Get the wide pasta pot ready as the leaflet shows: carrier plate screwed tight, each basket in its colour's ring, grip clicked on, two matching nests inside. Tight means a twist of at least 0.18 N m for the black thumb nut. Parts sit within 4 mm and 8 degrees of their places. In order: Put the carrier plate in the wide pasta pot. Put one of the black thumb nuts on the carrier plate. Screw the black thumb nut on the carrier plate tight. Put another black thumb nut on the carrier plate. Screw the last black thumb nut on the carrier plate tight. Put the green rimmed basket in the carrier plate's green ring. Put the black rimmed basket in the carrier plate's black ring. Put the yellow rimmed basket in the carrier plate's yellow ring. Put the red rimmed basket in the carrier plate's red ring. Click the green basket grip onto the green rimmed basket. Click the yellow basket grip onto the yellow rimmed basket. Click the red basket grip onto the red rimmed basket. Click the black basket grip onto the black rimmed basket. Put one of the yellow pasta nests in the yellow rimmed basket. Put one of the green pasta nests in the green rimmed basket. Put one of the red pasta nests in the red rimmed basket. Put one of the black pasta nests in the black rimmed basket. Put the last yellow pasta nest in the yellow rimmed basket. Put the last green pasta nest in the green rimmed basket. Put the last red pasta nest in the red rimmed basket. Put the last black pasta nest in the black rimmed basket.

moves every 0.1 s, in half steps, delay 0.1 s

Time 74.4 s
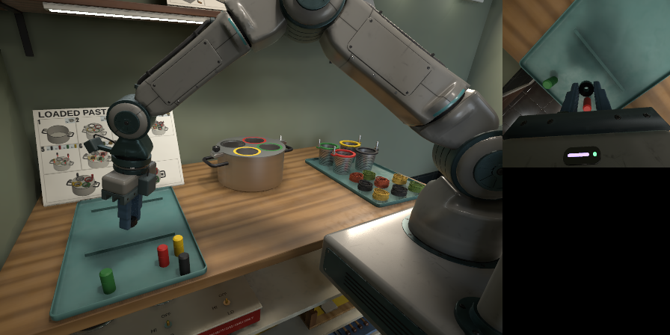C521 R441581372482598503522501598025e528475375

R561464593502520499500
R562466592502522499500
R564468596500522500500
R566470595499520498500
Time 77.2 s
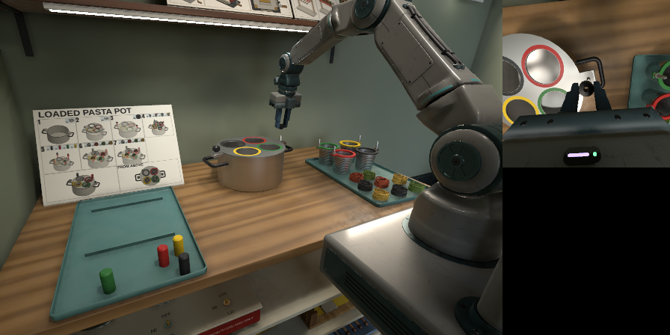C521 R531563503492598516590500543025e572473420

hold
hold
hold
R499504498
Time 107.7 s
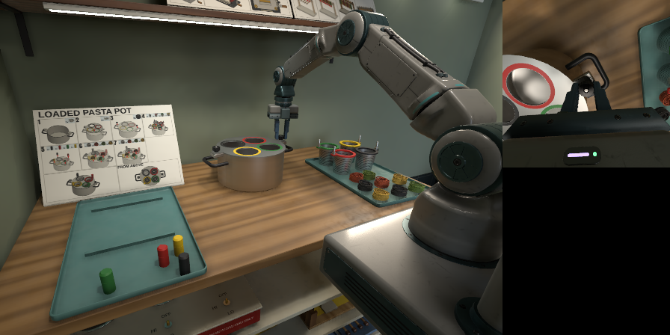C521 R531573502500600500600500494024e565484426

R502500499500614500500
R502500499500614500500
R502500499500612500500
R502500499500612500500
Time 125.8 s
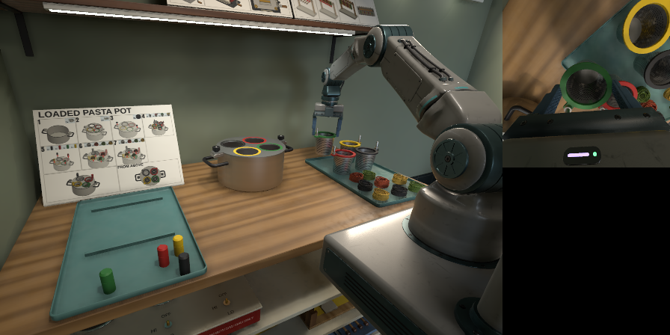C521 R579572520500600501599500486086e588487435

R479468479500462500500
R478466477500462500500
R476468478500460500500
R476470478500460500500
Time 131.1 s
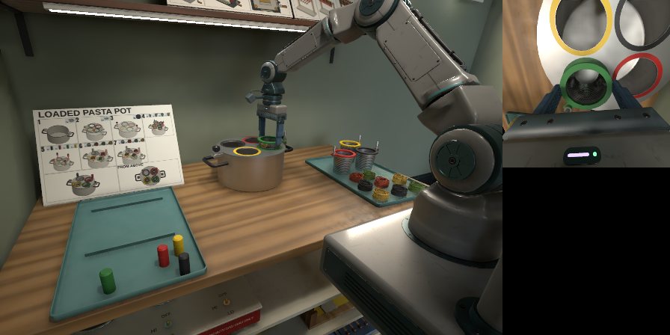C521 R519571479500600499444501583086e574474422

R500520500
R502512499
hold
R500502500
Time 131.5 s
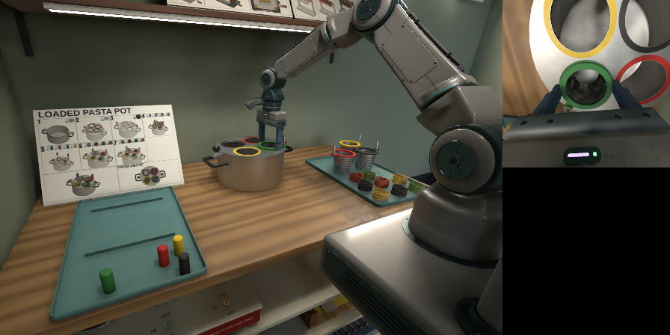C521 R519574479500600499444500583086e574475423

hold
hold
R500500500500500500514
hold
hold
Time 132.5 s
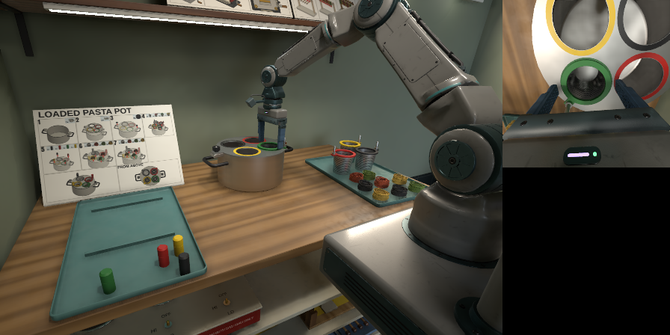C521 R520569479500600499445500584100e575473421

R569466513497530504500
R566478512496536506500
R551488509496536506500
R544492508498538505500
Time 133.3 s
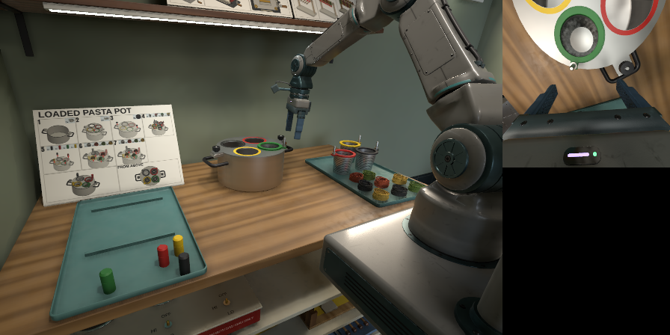C521 R541563484490600499494500600104e588465416

R540496509499538507500
R541498511501538506500
R538496510501538506500
R538498510501538506500
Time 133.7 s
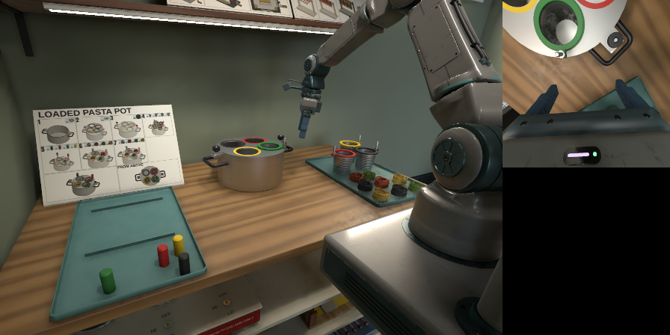C521 R549562486486599503521500598101e591463414

R541500511503538505500
R541500511503538505504
R540498509503538505500
R541500511503538505497
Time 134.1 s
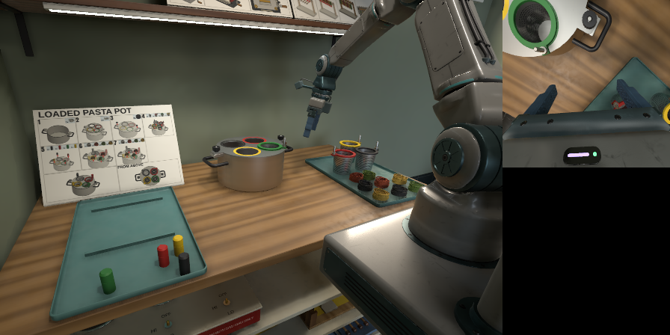C521 R558562488483598509547501588105e594460412

R539500512503538507500
R542500513505538506500
R544500512504538505500
R544502512504538505500
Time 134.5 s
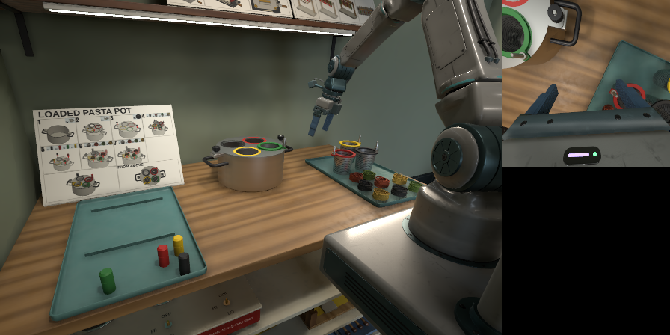C521 R566562491482597516570501572102e596458409

R541502511504538505500
R541502511506538504500
R539502512505538502500
R542502513505538502500
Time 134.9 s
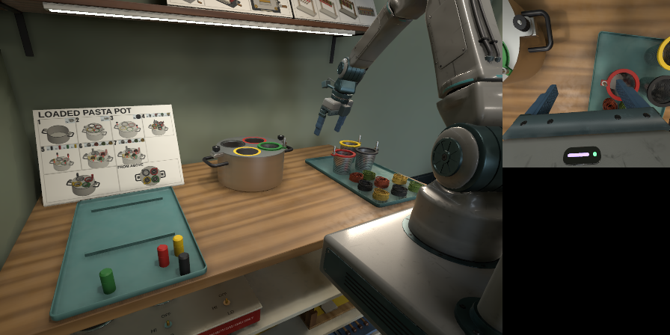C521 R575563494485596524587501550102e596457407

R542502513505538502500
R544502512506538504500
R542504513508538503500
R544506512507538501500
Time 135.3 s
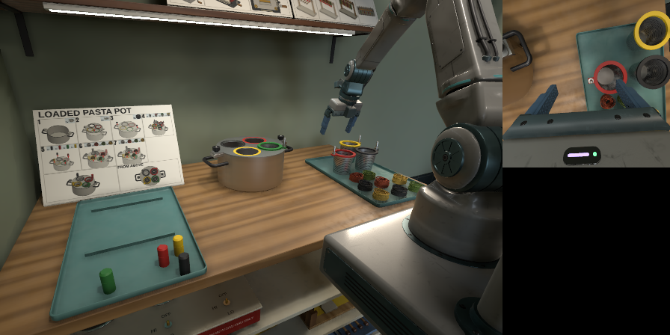C521 R584564496491594532597501524102e595456406

R542506513506538499500
R544504512506538499500
R544506512506538499500
R545506511506538499500
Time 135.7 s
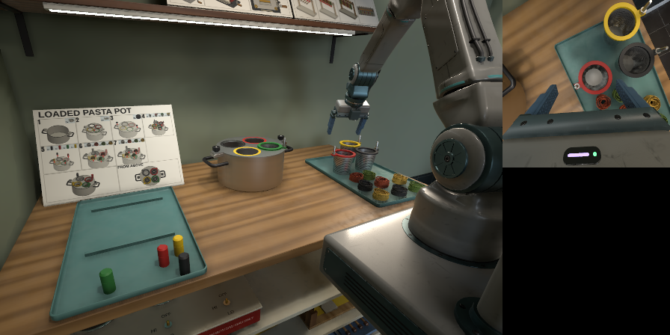C521 R593565499501593537600501497102e592457406

R544506512506538499500
R544506512508538498500
R544508512508538498500
R545510511505540497500
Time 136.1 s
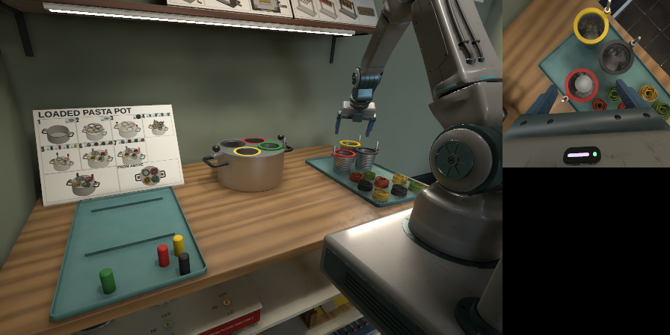C521 R602566501512591540595501470102e586459408

R548512512505540497500
R554516516507538497500
R558522519505532496500
R560530522503526496500
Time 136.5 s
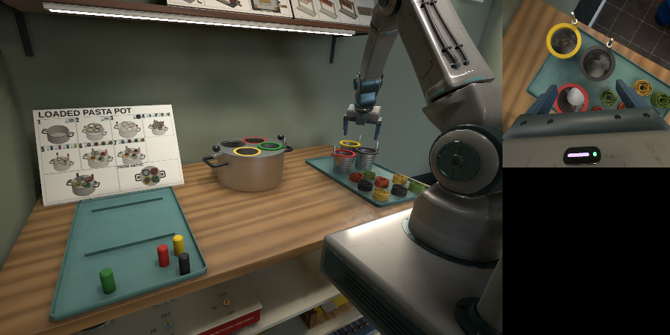C521 R613569505524589539584501445102e580464414

R548532521504518498500
R533526513504510498500
R514516506
hold
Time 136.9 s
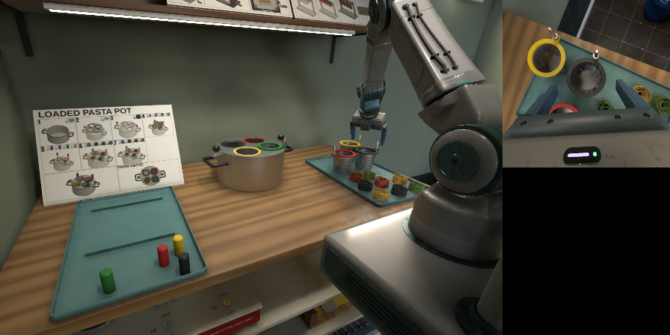C521 R621575508529588538579501438102e580469419

hold
hold
hold
R503512505
R507524510
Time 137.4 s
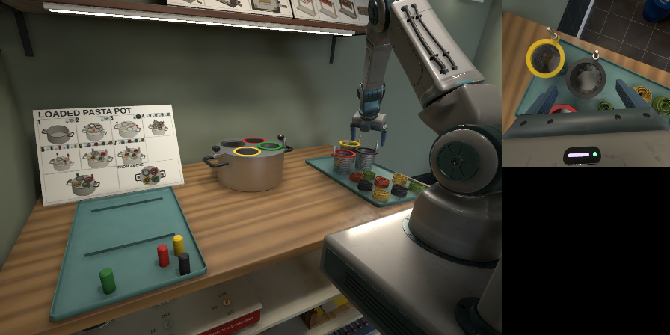C521 R621575508529588538579501438102e580470420

R511534514
R514536515500498500500
R511532513
R507526510
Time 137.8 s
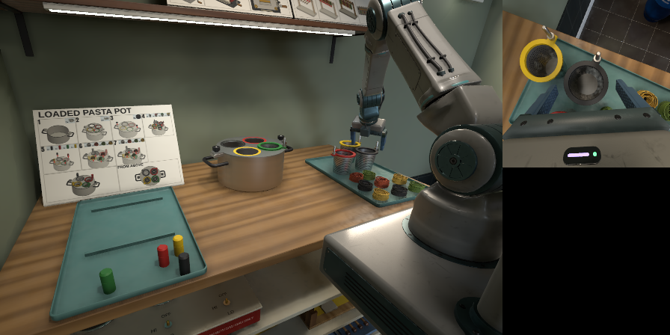C521 R623582511528588538579501439102e583475425

R504518509
R504516505
R502508504
hold
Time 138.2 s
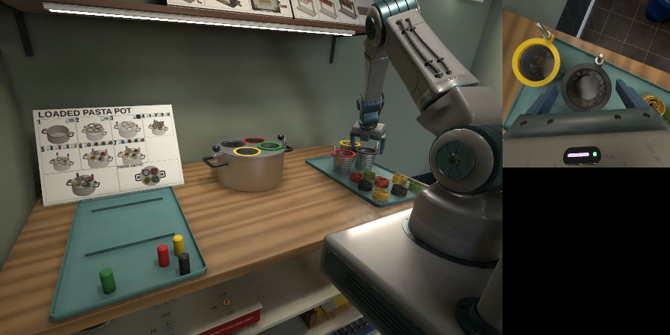C521 R624586512528588538579501439102e583477427

hold
hold
R500500500500500500460
R500500500500500500460
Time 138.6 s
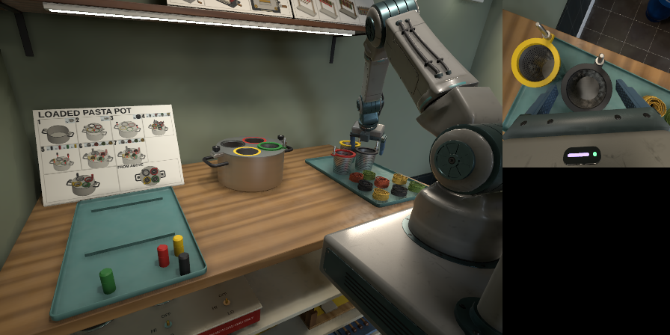C521 R624586513528588538579501439102e583477427

R500500500500500500460
R500500500500500500490
R500496500500500500490
R500480500500500500490
R500456500
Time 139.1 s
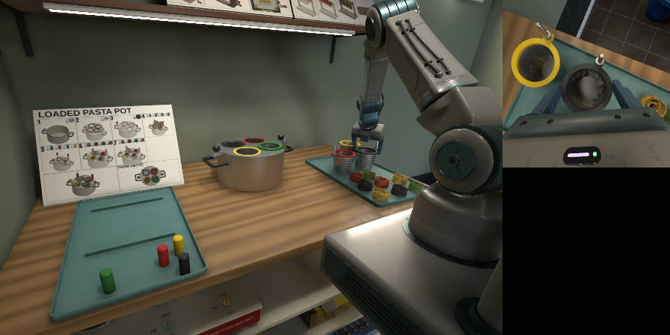C521 R624585513528588538579501439089e583476426

R500422500
R497400495500498500500
R479398475500492500500
R459412453500484500500
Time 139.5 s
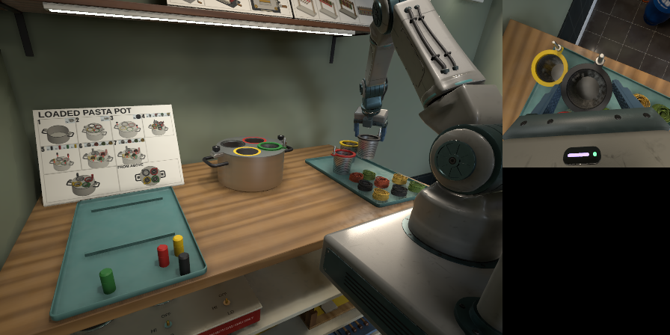C521 R622567511527588539581501441089e583467417

R448426443500474500500
R446436444498466501500
R450448451498462501500
R454456456498462501500
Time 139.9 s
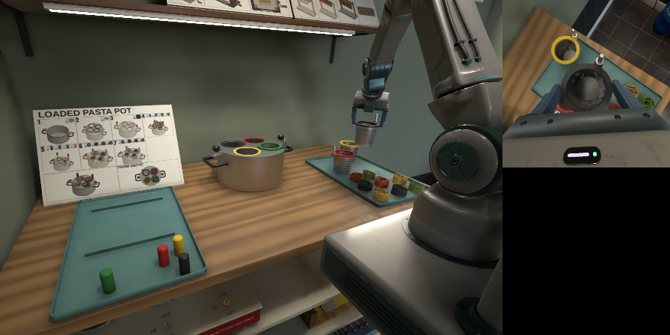C521 R611553500518588544592501460089e586454401

R455462457499462498500
R457464457500462500500
R454468456498460501500
R451468455498460501500
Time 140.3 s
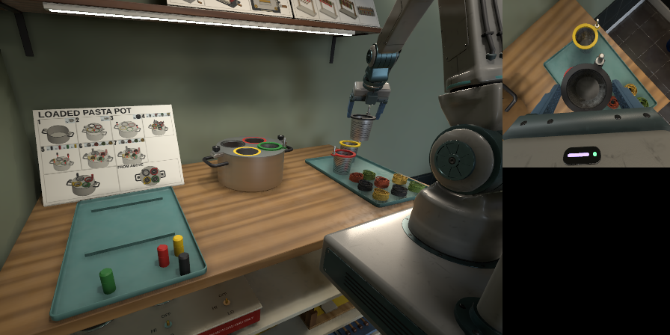C521 R602545490505588547599501487089e593447388

R449470454500460500500
R444472454500460500500
R444474454498460501500
R444476454498462501500
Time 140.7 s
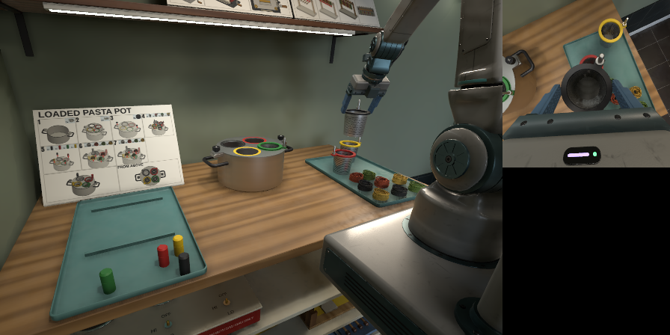C521 R591540481492588546599500516089e596443377

R443480452498462501500
R441482451500460500500
R437484453500460500500
R434486456500462500500
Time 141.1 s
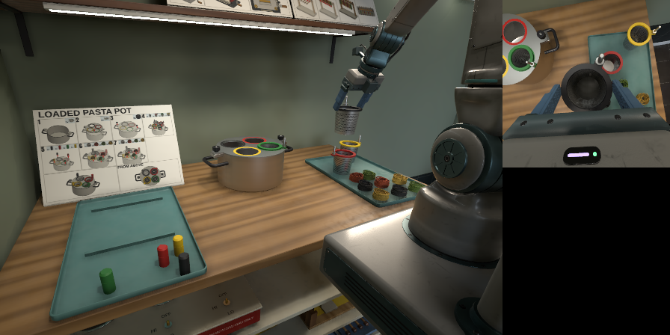C521 R578536471480588542590500543089e597441369

R433492457498462501500
R433496457498460501500
R427500460500460500500
R424504463500460500500
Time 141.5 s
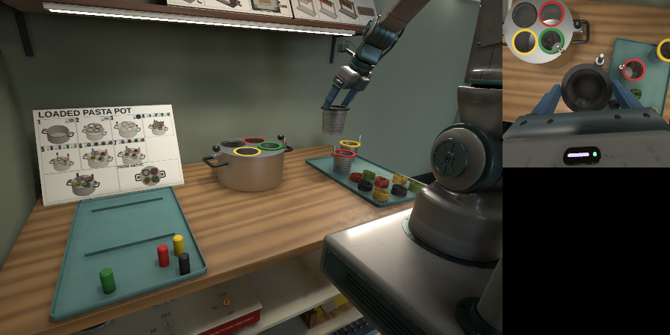C521 R564535462469589534575501566089e596441365

R422508467500460500500
R421510474500462500500
R417514480501462502500
R414518488499460503500
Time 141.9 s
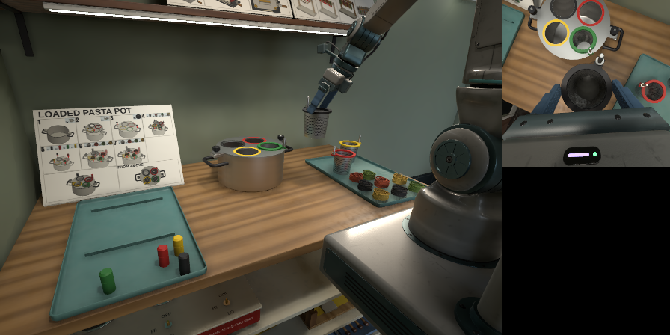C521 R547537456461589524553500585089e594441368

R416520496498460501500
R418522504500460500500
R419520512501462502500
R419520517501462502500
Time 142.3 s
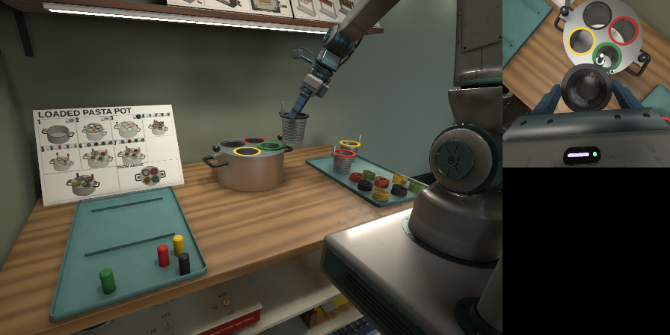C521 R530541456455589512527501596089e589445381

R420518523500462500500
R420518528500460500500
R422516536501460502500
R424516541501462502500
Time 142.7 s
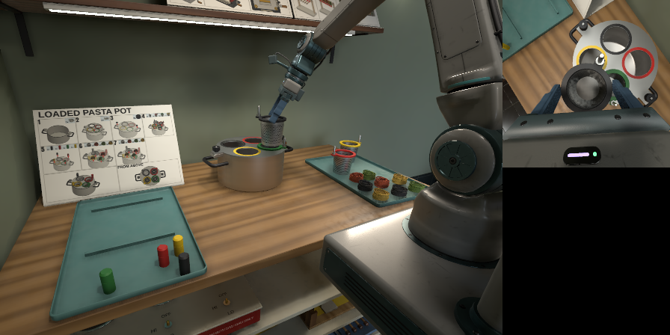C521 R513545462454589498498501600089e583452397

R422514551501464502500
R417512558501466502500
R416510565501470502500
R419506566501478502500
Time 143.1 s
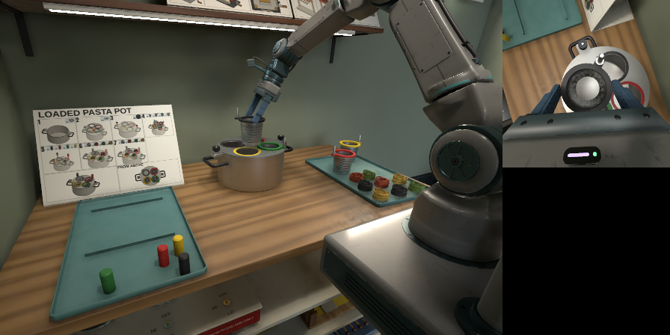C521 R496548473455588487473501596089e572467414

R429504564501486502500
R442506555
R466512534501498502500
R485514516
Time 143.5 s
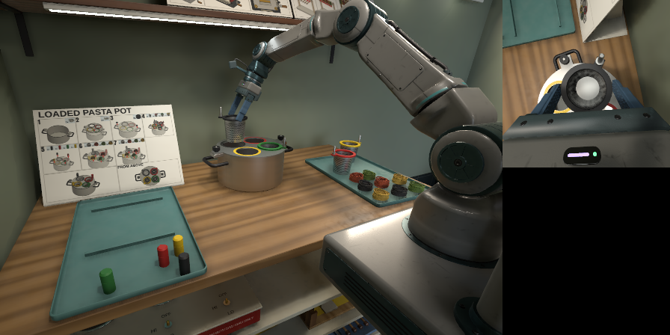C521 R484550484456588483467501594089e562483424

R497508504
R501502502
R500500500
R500498500
hold
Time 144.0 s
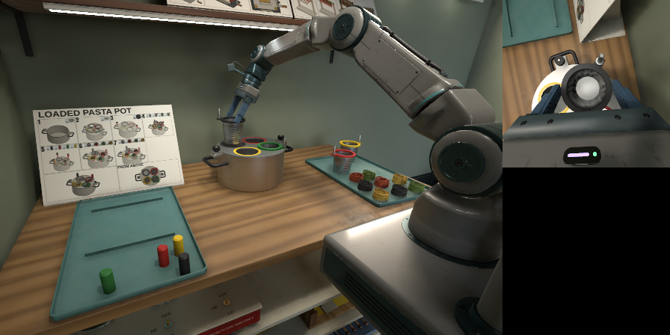C521 R484551485455588484467501594089e562484425

R500504500
R501510502
R501514502
R501518502500498500500
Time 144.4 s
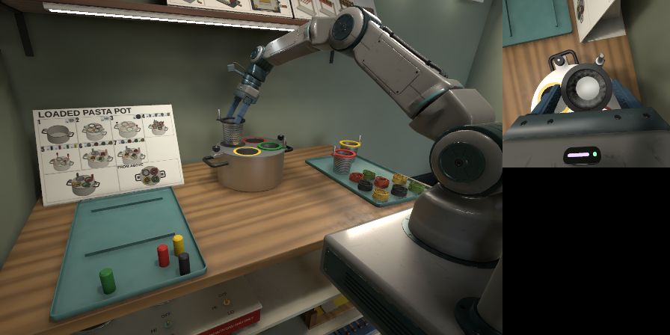C521 R484553485455588484467501594089e562484425

R501540502
R500560500
R499572498
R500564500
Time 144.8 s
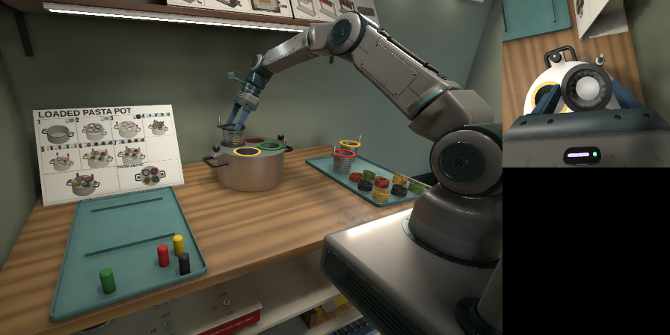C521 R484562485456588483466501594089e561488427

R500550500
R501532502
R500520500
R502512499
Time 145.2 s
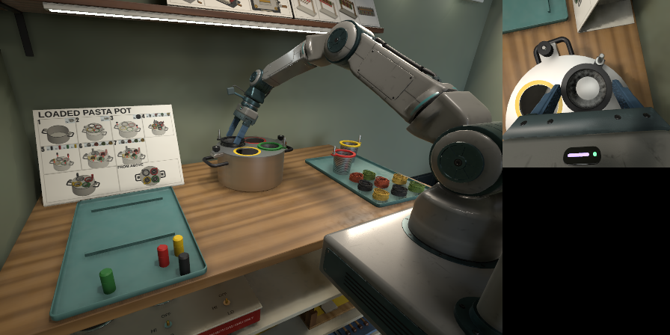C521 R484571485456588483466501594089e561491429

R502506499
hold
R500500500
hold
R500500500500500500514
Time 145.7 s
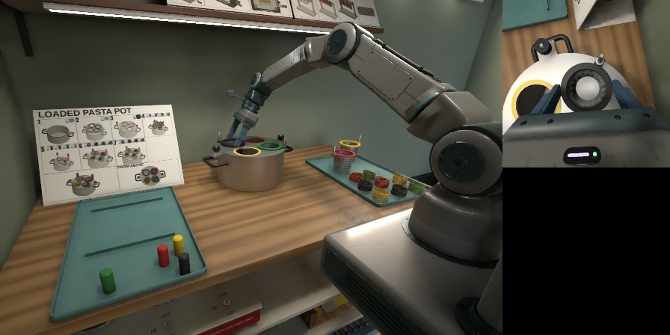C521 R484573485456588483466501594089e561492429

R500500500500500500511
hold
hold
R502498499
R504480500
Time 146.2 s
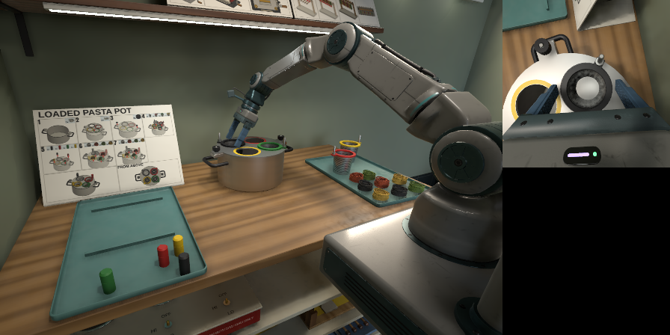C521 R484573485456588483466501594100e561491429

R513462505500500500480
R545448516501500497500
R581450525502500495471
R605460533502500495500
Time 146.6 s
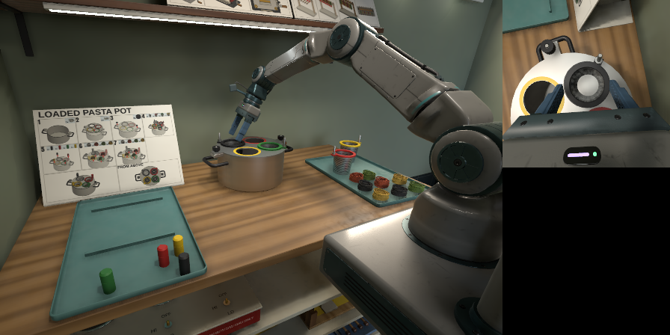C521 R490565487457589484466501594065e566486428

R611472533503500492477
R611482533504498489500
R611486531505498487500
R609492532505498487500
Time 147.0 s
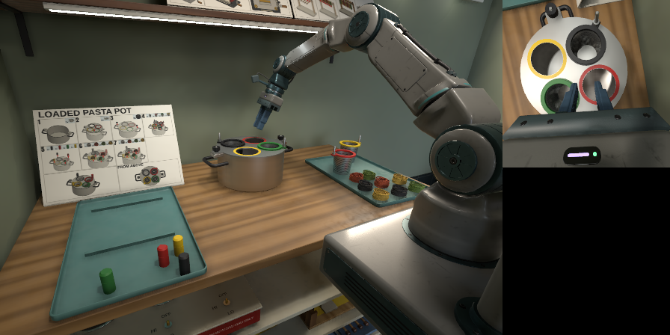C521 R513559494462591486466500594028e576480428

R611496533505498487500
R612496534505498487500
R612496534505498487500
R612500534505498487500
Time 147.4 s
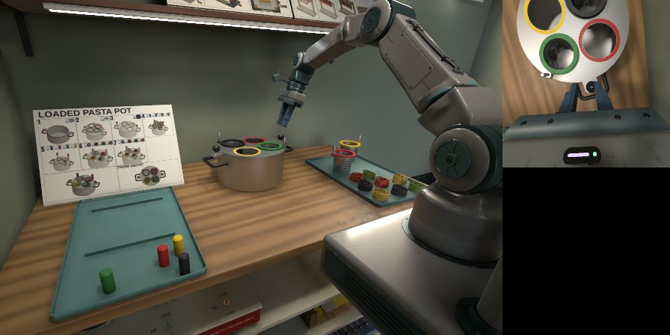C521 R536558501471595489465500593028e584479428

R613502536505500487500
R613504536505500487500
R614504534505498487500
R614506534505498487500
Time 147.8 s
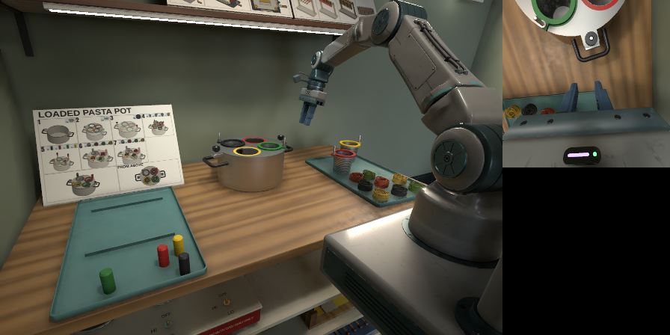C521 R559559508480598492464500593028e591480430

R612506534506498486500
R612510534505498487500
R614514534505498487500
R612518534506500488500
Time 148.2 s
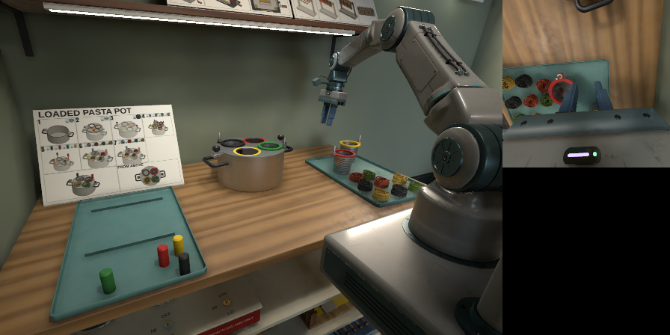C521 R583560516489599495462501593028e598484433

R611522533507500488500
R610528534506500488500
R602534531505498491500
R584540526502498495500
